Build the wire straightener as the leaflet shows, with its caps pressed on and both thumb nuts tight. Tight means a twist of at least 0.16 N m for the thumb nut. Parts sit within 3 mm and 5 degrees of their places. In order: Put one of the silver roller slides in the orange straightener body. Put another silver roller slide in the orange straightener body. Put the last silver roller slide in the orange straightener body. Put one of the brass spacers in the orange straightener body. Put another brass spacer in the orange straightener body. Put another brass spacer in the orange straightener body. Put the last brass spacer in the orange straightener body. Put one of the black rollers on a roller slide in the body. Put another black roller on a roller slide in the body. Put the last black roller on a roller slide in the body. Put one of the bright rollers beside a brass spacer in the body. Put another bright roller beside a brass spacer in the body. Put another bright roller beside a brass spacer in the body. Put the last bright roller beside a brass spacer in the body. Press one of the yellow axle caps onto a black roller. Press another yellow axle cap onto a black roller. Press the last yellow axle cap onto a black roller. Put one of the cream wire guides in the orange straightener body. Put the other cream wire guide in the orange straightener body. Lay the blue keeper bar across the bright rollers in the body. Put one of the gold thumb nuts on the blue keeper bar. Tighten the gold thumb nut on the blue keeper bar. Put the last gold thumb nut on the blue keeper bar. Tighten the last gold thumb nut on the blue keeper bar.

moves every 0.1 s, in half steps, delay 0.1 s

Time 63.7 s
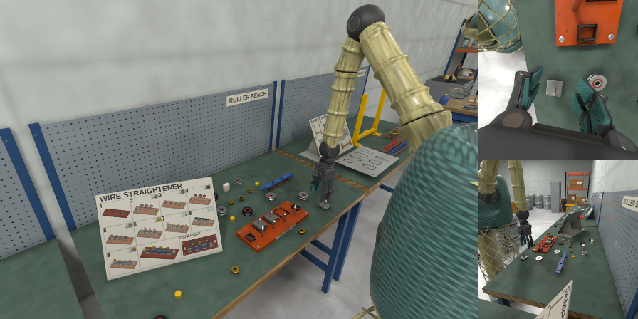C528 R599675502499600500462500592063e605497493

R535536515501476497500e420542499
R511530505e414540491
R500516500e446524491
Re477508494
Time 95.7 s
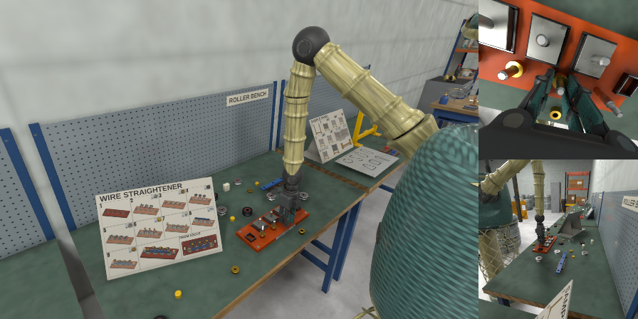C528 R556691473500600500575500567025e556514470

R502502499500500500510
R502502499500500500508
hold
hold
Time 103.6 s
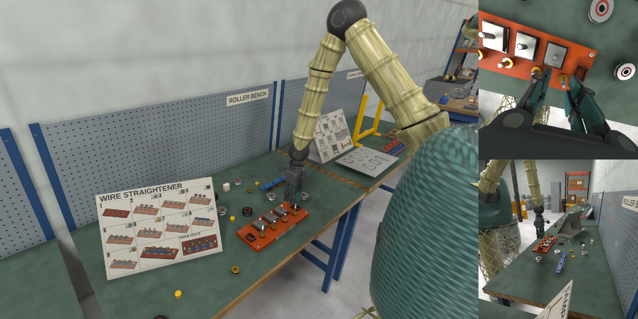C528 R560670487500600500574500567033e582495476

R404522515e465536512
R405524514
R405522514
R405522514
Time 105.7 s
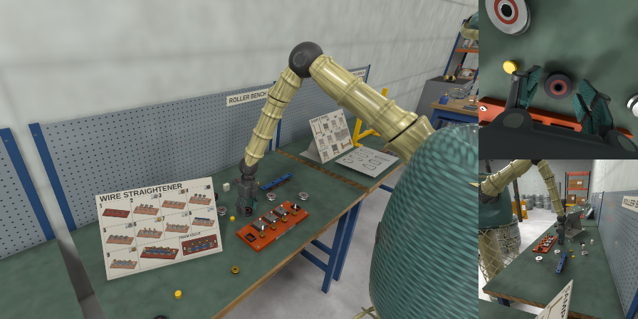C528 R513694495500600500575500567069e557525481

R500508500
R499502498
hold
R502498499500500500471
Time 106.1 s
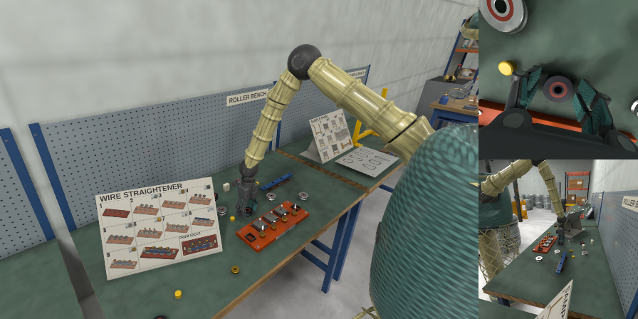C528 R513696494500600500575500567069e556527482

hold
hold
hold
hold
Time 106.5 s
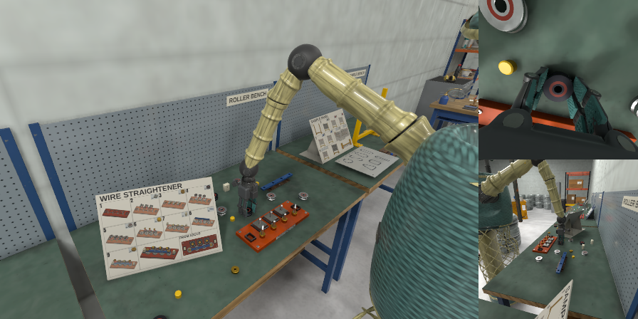C528 R513696494500600500575500567047e556527482

hold
R499478498
R503454498501500502490
R513430491
R525416483
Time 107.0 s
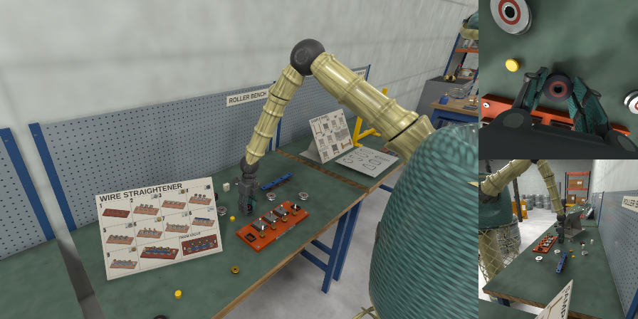C528 R514690494500600500575500567047e558523481

R542422473
R560440464
R572462456
R575478454
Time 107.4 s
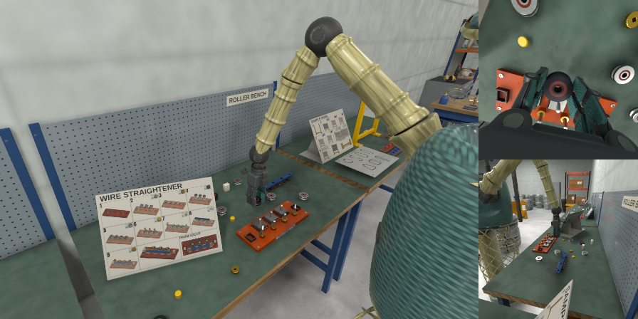C528 R522676489499600500575500567047e567507475

R570496457
R557508463
R536518478
R514518493
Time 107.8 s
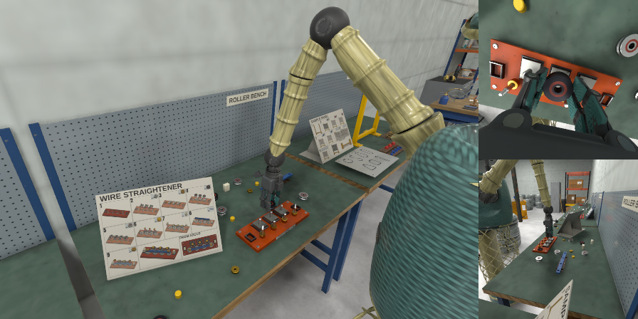C528 R538675479499600500574500567047e568501469

R503512498499500498500
hold
hold
hold
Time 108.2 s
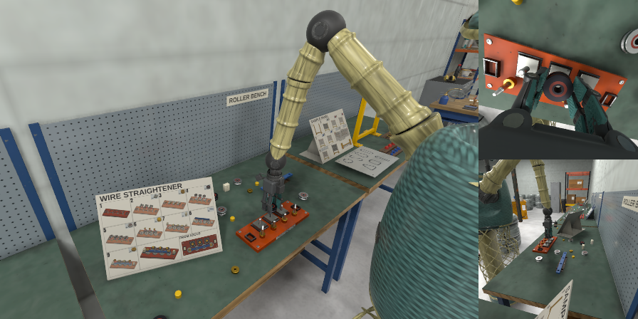C528 R539677479500600500574500567047e566503470

hold
hold
R503502498
R504510495
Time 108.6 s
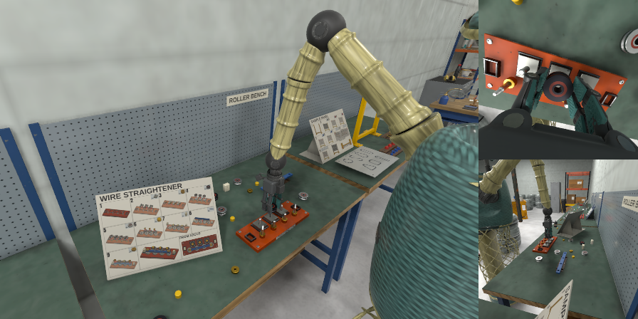C528 R539677479500600500574500567047e566503470

R502520496
R500528500
R500530500
R500530500
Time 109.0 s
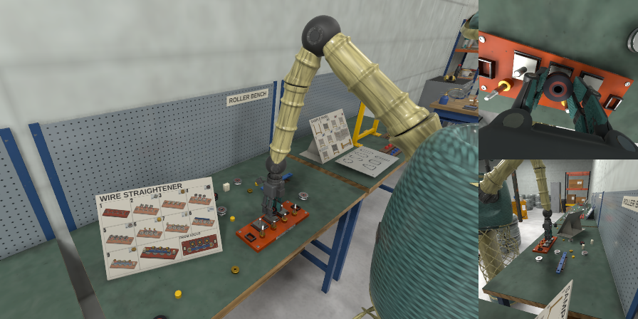C528 R539682478500600500575500567047e563506470

R502524499
R501514497
R501506497
hold
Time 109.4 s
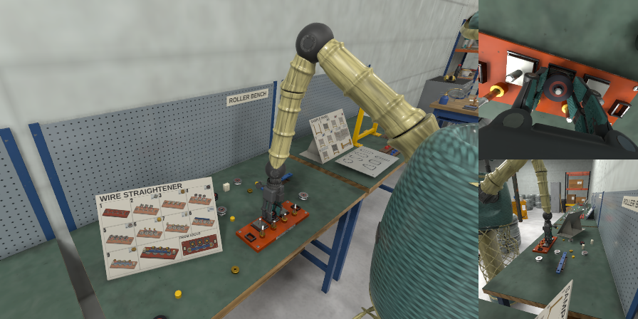C528 R539687478500600500575500567047e559511471

R500500500
hold
R500502500500500500510
R500502500500500500508
hold
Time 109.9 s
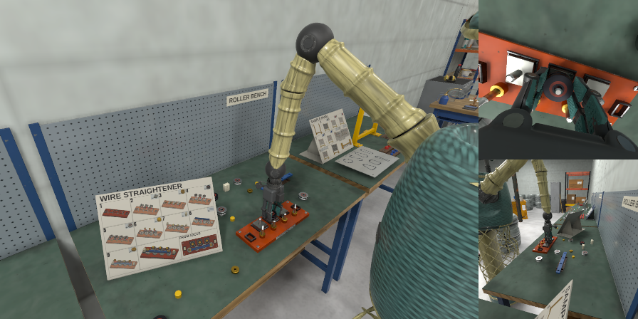C528 R539687478500600500575500567052e559511471

hold
hold
hold
R500474500
R499446498
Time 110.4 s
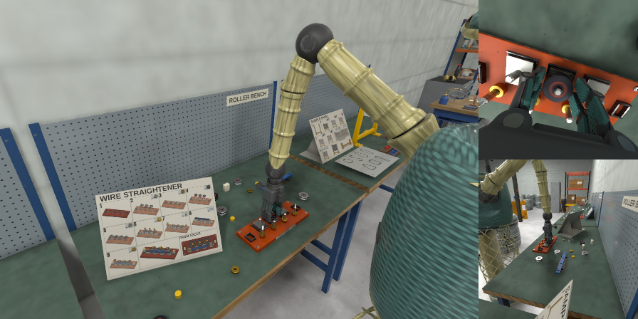C528 R539688478500600500575500567055e559511471

R495420489e553436485
R485414479500500500514
R464438454
R441474431
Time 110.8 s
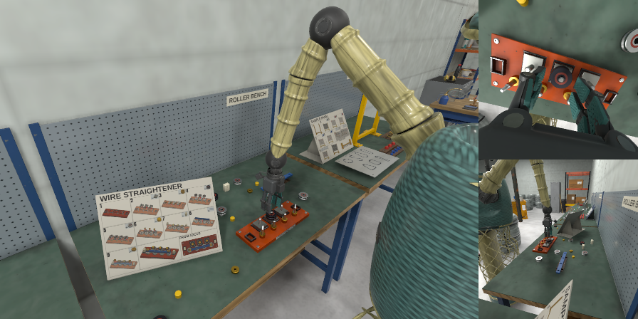C528 R538672476500600500574500567058e569499467

R430498419
R430506415
R435510416
R435510419
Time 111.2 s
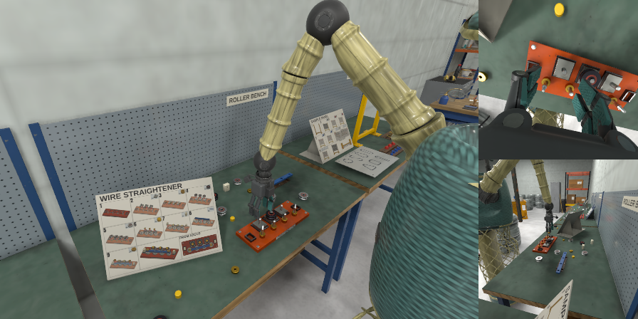C528 R524670460500600500575499567069e561497453

R432510418
R431510417e462518448
R432510415
R433508417
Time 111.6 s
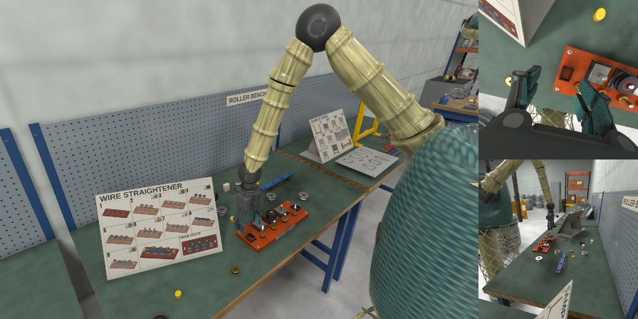C528 R510672442501600500575499567069e551501439

R435508419
R432508418
R432510418
R432510418
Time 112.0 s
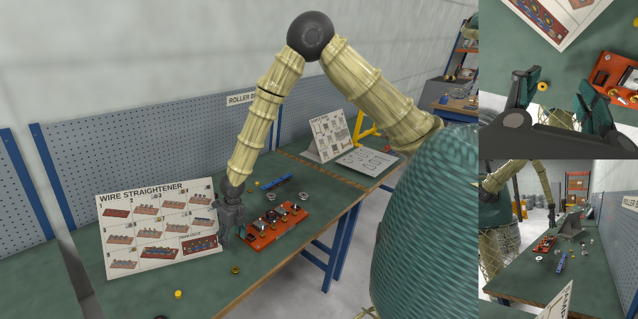C528 R497674426501600500575499567069e543506426

R435508419e474528455
R433508417e476532475
R435510419e474538494
R434510421e473542504
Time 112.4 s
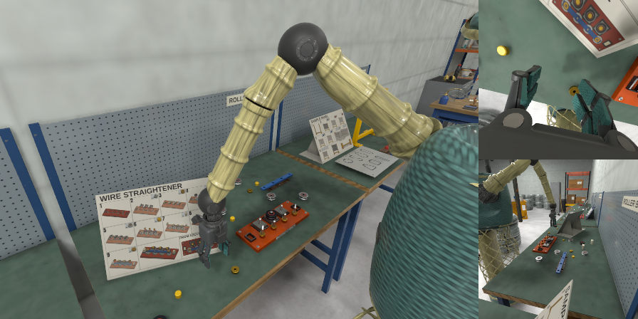C528 R480676406501600500575499567069e537513416

R433510420e471548510
R433510417e470556516
R433510417e470562516
R435510419e468568517
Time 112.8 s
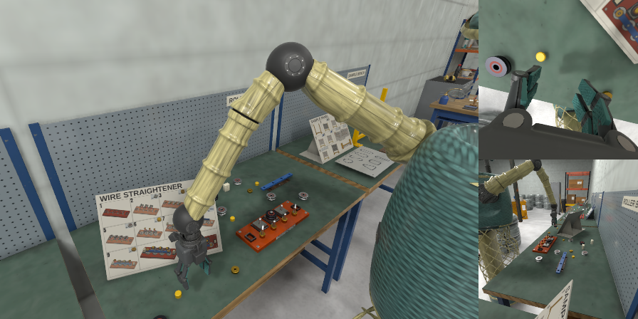C528 R465678388501600500575499567069e530524417

R436510420e467576515
R436512420e466584511
R441516429e468586507
R451522439e475582505
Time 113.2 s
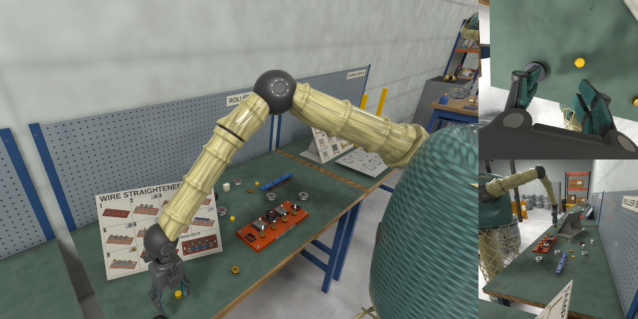C528 R451680370501600500574499567069e523541420

R473528465e482568512
R492528488e490548521
R500516500e497522517
hold
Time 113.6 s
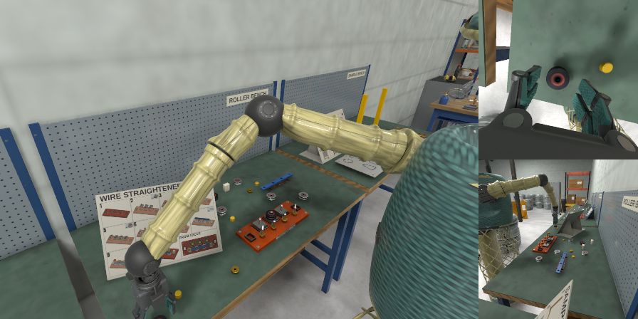C528 R443685362501600500575499567069e518556422

hold
hold
hold
hold
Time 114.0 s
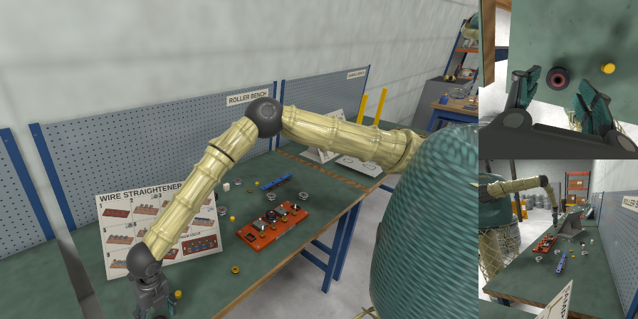C528 R444686362500600500574500567069e518557423

hold
R500514500
R498530501
R497538499e493532497
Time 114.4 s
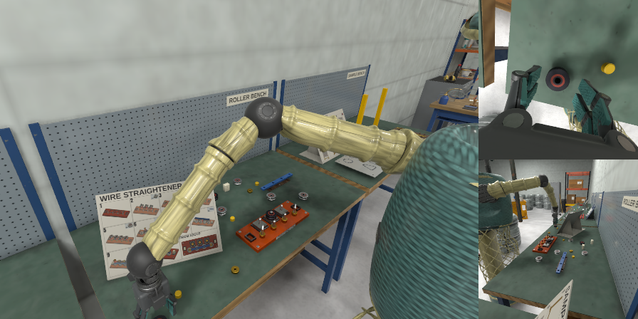C528 R444687362500600500574500567069e518557423

R500534500e494536509
R502526499e496534515
R500518500e498524511
R500508500e499512506
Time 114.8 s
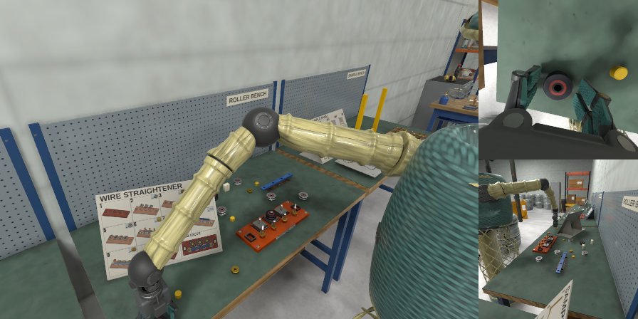C528 R443695362500600500574500567069e517565424

Re499504503
hold
R500500500500500500470
hold
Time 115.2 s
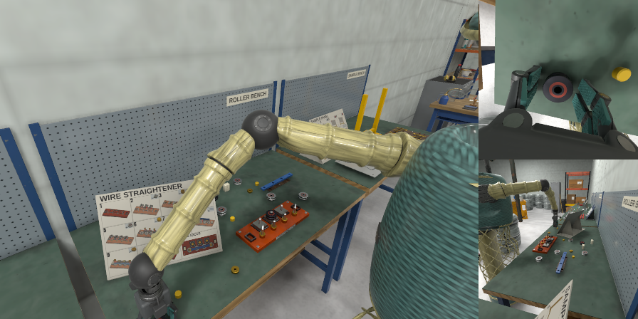C528 R443696362500600500575500567069e517566425

hold
hold
hold
hold
R504474502
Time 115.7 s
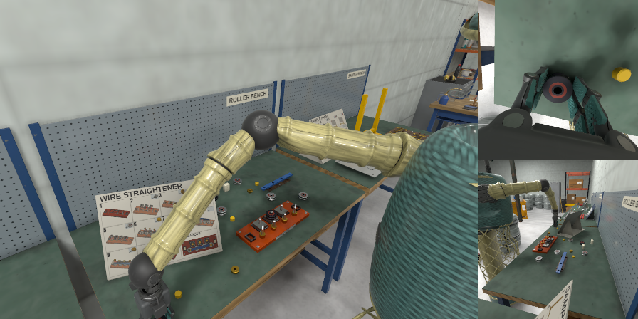C528 R443696362500600500575500567048e517567425

R508448509
R520428525e519436535
R536422546e526426552
R549434564e534426567
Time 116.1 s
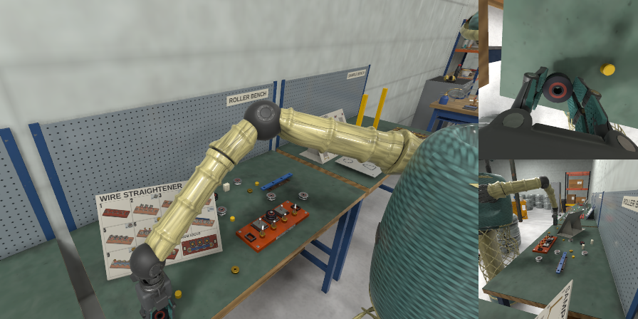C528 R446687364500600500574500567048e519558428

R557452573e537436572
R561470579e537448572
R564480582e539454571
R565490584e539460568
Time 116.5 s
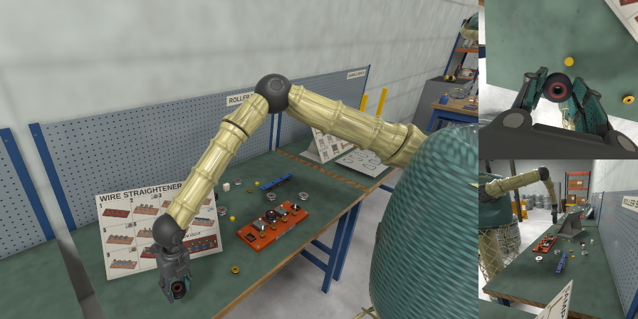C528 R457676380499600500574501567048e527543443

R566494586e541464564
R567494583e543466563
R567494583e545468562
R565496584e546470560
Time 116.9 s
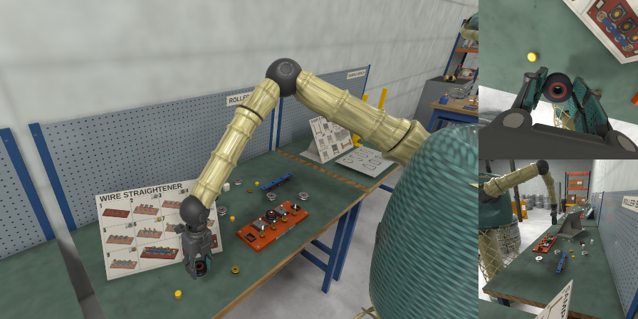C528 R472674398499600500574501567048e536534458

R567496583e549474561
R567496583e551476560
R565494584e554474558
R565496584e556476556
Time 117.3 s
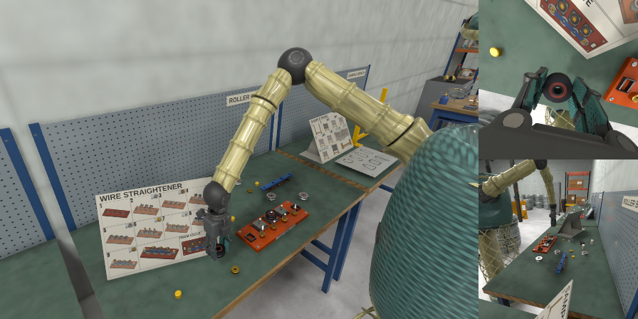C528 R486674416499600500574501567048e547528471

R565494581e558480557
R565496581e560484556
R564494582e564482555
R565496581e566486554
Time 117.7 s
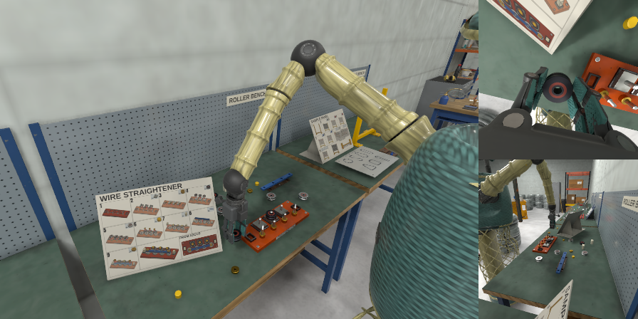C528 R500673434499600500574501567048e560523484

R567494583e571486553
R567496583e572490552
R563496581e573492550
R560504573e564500544
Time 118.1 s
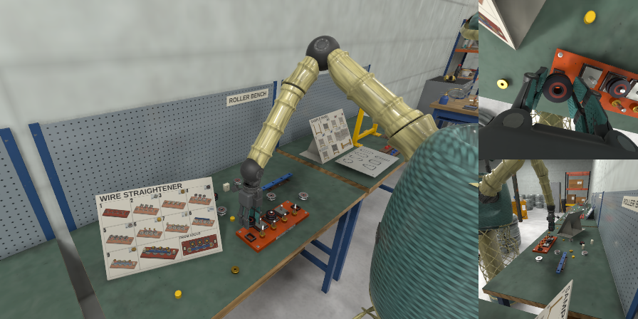C528 R515673453499600500574501567048e576520496

R550510563e551504535
R530518537e524508520
R513522515e497512507
R502514503e489510498
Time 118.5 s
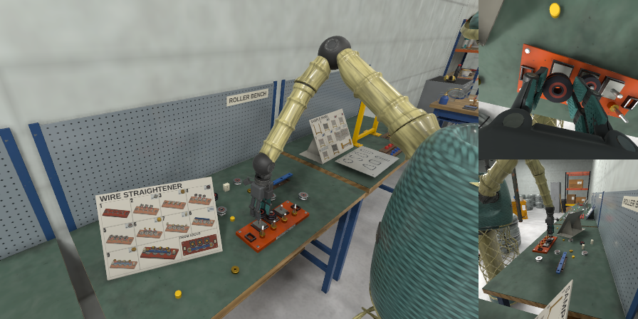C528 R525674466499600499574501567048e587521504

hold
hold
hold
hold
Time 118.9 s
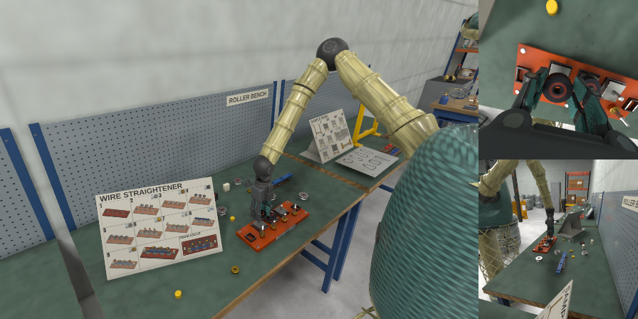C528 R526677467500600500574500567048e586522504

hold
hold
hold
R498504501
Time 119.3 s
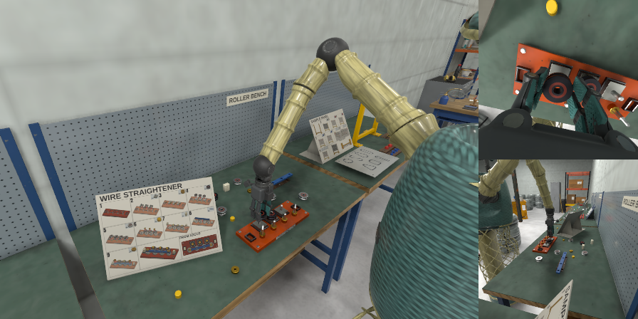C528 R526677467500600500574500567048e586522504

R497510502
R498520501
R500528500
R502530499e480522499
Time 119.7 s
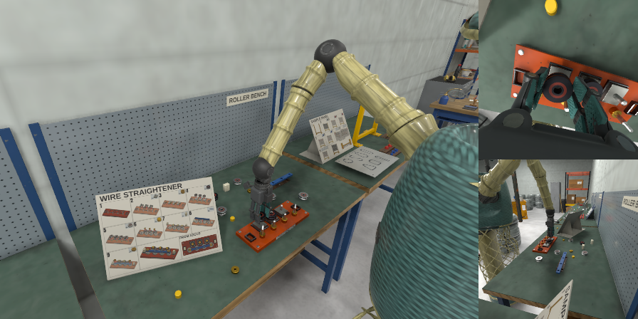C528 R525681467500600500574500567048e584524504

R499528498e481522501
R499522498e484516499
R502516499e489512498
hold
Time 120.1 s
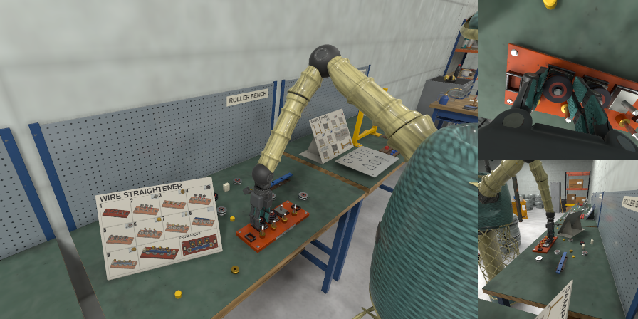C528 R525687467500600500574500567048e580528504

R500500500
hold
hold
R499502498500500500510
R499502498500500500508
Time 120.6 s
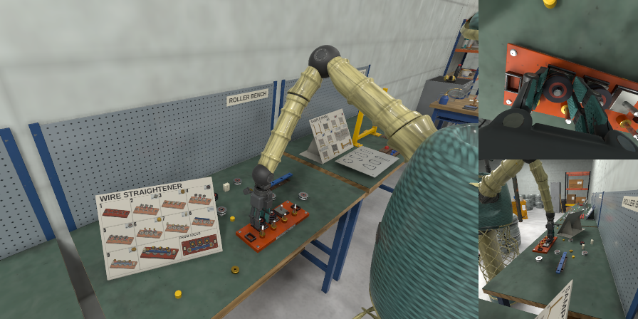C528 R525687467500600500574500567048e580529504

hold
R500500500
hold
hold
hold
